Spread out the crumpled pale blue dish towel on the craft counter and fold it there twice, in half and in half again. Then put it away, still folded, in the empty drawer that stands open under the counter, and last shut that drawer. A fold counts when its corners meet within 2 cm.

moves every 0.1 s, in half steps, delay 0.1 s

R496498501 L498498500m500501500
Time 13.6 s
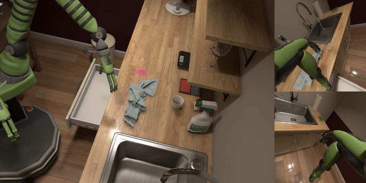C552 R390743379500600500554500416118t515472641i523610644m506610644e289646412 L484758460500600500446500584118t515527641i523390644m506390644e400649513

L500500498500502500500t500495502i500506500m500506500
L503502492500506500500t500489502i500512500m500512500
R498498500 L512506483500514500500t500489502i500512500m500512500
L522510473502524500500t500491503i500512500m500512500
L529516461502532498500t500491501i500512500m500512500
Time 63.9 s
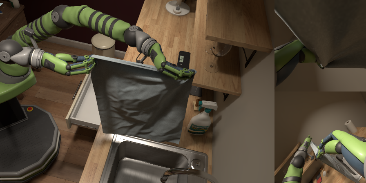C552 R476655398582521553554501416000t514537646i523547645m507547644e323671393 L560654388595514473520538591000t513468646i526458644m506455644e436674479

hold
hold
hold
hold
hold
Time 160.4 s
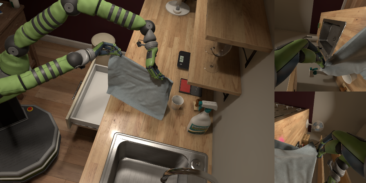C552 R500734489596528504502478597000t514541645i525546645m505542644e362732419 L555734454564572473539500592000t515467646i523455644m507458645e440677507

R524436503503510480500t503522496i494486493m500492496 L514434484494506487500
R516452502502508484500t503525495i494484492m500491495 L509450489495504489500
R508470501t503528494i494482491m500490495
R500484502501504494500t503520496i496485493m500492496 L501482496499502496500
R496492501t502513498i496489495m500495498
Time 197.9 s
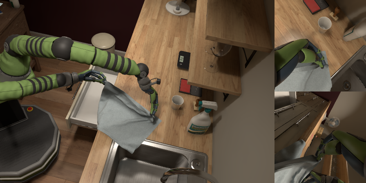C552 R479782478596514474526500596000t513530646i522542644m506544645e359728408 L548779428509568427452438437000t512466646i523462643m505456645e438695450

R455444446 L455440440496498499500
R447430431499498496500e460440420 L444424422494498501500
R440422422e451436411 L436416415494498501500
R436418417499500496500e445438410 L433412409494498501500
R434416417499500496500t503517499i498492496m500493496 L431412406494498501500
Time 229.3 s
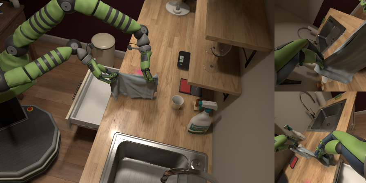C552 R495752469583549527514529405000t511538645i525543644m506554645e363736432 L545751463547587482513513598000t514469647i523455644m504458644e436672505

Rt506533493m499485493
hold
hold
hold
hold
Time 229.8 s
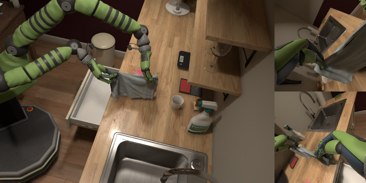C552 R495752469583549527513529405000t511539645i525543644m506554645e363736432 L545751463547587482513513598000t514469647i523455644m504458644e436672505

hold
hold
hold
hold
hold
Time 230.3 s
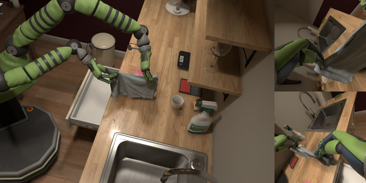C552 R495752469583549527514529405000t511539645i525543644m506554645e363736432 L545751463547587482513513598000t514469647i523455644m504458644e436672505

hold
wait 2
R491494493498498504500 L495496495498498500500
R486492484493496509500 L489496489498498502500
R478488469486492516500 L481494477495496505500
R472486454477490523500 L474492466493494507500
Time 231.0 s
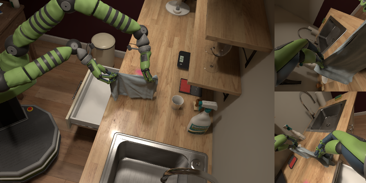C552 R494752468581552527513528405000t511539645i525543644m506554645e363736431 L544751462546587482512514598000t514469647i523455644m504458644e436672505

R467482441472488529500 L467490457491492509500
R464480435468486532500i492482490 L464488451491490509500
R460480432467486536500e495474479 L462488449491490509500
R461480430465486536500e496470483 L460488448491490509500
R461482430465486538500e493472489 L460488448491490511500
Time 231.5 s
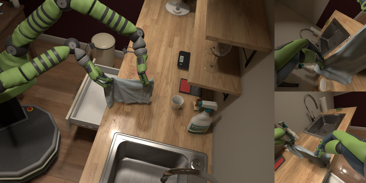C552 R488750456568571521517513402000t511539645i525543644m506554645e363731426 L538750454542588479506520598000t514469647i523455644m504458644e433669504

R461482430465486536500 L460486448491490511500
R461482430465486538500 L460488448491490511500
R461484430465486538500 L460490448491490511500
R461482430465486538500 L460488448491490509500
R463484431467486536500 L460488448491490509500
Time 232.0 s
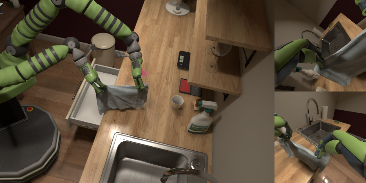C552 R480748443547588508524495403000t511539645i525542644m506554645e362725424 L530748443537590476499526596000t514469647i523455644m504458644e429665503

R467486429470486530500 L469490444491490509500
R477490428475488525500 L480490437491494507500
R492494424480492514500 L497494427
R506498422488496502500 L515498419494502499500
R519502418495498491500 L528500411496504498500
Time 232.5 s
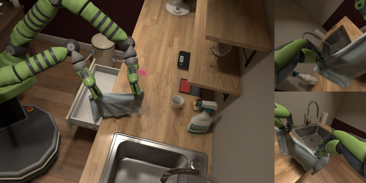C552 R476747429532595495533483407000t511539645i525543644m506554645e361721421 L525747431534590473494531595000t514469647i523455644m504458644e427663501

R527504417498498486500 L536502406497508496500
R531506415500498482500 L541502402497508494500e548550440
R531506417502498482500 L543502401497508494500
R531506419502500482500 L543502405497508494500
R528506425502500482500 L540502412497508494500
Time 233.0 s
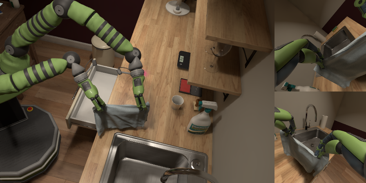C552 R483748413541591494532480407000t511539645i525543644m506554645e360723413 L532748413534589469499533594000t514469647i523455644m504458644e435671492

R522504438502500486500 L533502430
R514504453500500488500 L523500447499504496500
R506500472 L514498468499502496500
hold
R497498496 L503498494
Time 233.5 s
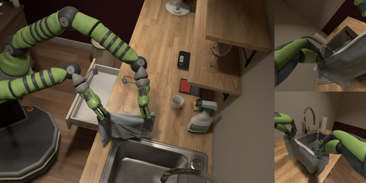C552 R488749403549587495529478407000t511539645i525543644m506554645e359725408 L538749400535587467504534594000t514469647i523455644m504458644e441679484

hold
hold
hold
hold
hold
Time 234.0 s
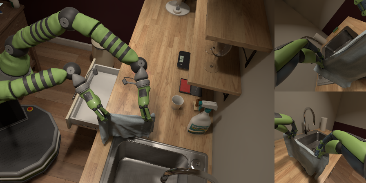C552 R488749403550587494529477407000t511539645i525543644m506554645e359725408 L538749400536587466505535594000t514469647i523455644m504458644e441680483

hold
hold
hold
hold
hold
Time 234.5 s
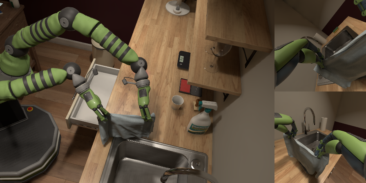C552 R488749403550587494529477407000t511539645i525543644m506554645e359725408 L538749400536587466505535594000t514469647i523455644m504458644e441680483

hold
hold
hold
hold
hold
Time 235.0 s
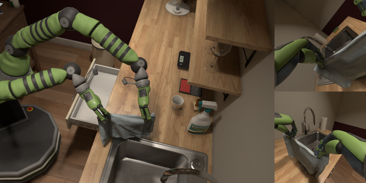C552 R488749403550587494529477407000t511539645i525543644m506554645e359725408 L538749400536587466505535594000t514469647i523455644m504458644e441680483

hold
hold
hold
hold
R493506507e502512502 L501504510
R494516517e501518504 L501516520500498502500
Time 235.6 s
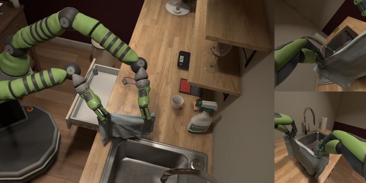C552 R488749403550587494529477407000t511539645i525543644m506554645e359725408 L538749400536587466505535594000t514469647i523455644m504458644e441680483

R493536535502500502500e504526513 L503534539499500504500
R494552550 L505550555501500504500
R494566564504500502500 L505564567501500506500
R493574572 L506572575503500506500
R492578576504500501500 L506576579505500507500
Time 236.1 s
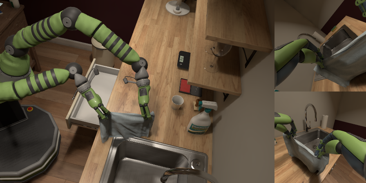C552 R488757411549587495528479406000t511539645i525543644m506554645e360730410 L538757408533588466504534594000t514469647i523455644m504458644e443681486

R491582582504502499500 L505578583507502507500
R493582586506502497500 L507580588509502509500
R492582590507502495500 L506580592511502509500
R492582590509502493500 L508578592513502510500
R493582588509502493500e503552543 L507578590513502508500
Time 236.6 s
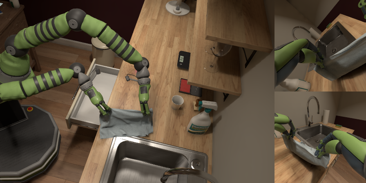C552 R489773427551586498526482405000t511539645i525543645m506554645e362737417 L539773424527591470504530595000t514469647i524455644m504458644e447686491

R491576584513504492500 L507572586513502508500
R492570580516506488500 L506566581513500506500
R489562571518512484500 L505558573513500506500
R489556567520514482500e502526533 L505550567516500504500
R488550563522516483500e500518530 L504544561516500504500
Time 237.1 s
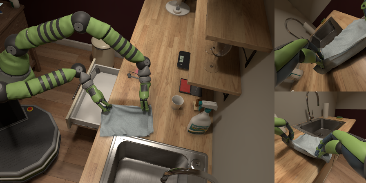C552 R489787442559581503520489403000t511539645i525543645m506554645e363746424 L540787440523595477504522597000t514469647i524455644m504458644e451692495

R491546557520514484500e500508532 L505540557514500504500
R490536547518512486500e503502527 L504532547512500504500
R489528535513508490500 L503522537
R491516521 L503512523
R491508511504502499500
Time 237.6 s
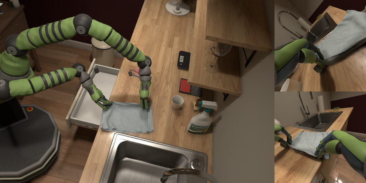C552 R489794452567574506511499401000t511539645i525543645m506554645e363748429 L540794450520597484504515599000t515469647i524455644m504458644e452696496

L501500504
hold
hold
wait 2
Rt507532494 Lt503469495i495517490m501510494
Rt506519498i495491494m500491495 Lt502479498i497509494m501503497
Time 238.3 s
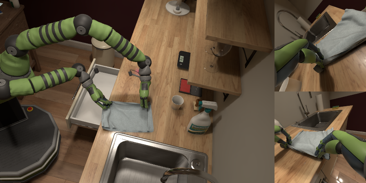C552 R489795453568573507510500401000t511539645i525543645m506554645e363749430 L540795451520597485504515599000t515469647i523455644m505458644e453697496

Rt504496501i499506497m500502497 Lt501499500i500493498m501488499
Rt504480501i500518499m500509498 Lt500512500i502483500m500486499
R494498499t504476501i500519499m500510498 L500496500t499517500i500483500m500480500
Rt502479500i499517500 Lt499516500i500486501
Rt500492500i498507500m500503500 Lt499506500i500495500m500492501
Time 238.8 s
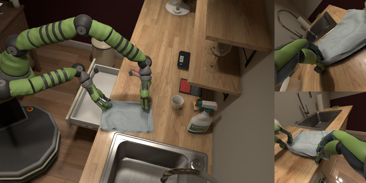C552 R488795453567574507510500401027t515521647i525562644m506563643e363749430 L541795451520597485504514599027t515480647i523437644m506439643e453697496

Rt500499500i499501500 Lt500501500i500499500
Li500501500
R496488501 L498488502m500501500
R498478504i500499500 L498478504
R497458506 L497460508
R498446502 L495448505502500498500
